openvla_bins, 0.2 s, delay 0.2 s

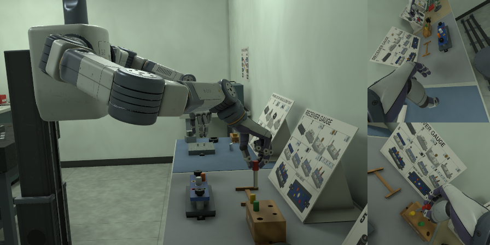R 198 112 1093, 5 99 16, 96 -10 28, 9, tips 15 34 124, 24 58 125, 6 59 126, -10 41 57, -21 41 52. L 61 41 1642, 5 98 17, -41 -13 90, 68, tips 15 -5 124, 23 -88 125, 6 -88 125, -10 -40 65, -22 -39 59. Base. Camera 475, -5 -99 -16

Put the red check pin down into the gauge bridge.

98 126 151 128 132 130 0 128 128 128 128 128 128 128 128 128 128 128 128 128 128 128 128 128 128 128 128 128 180 128 128 128 128 128 128 128 128 128 128 128 128 128 128 128 128 128 128
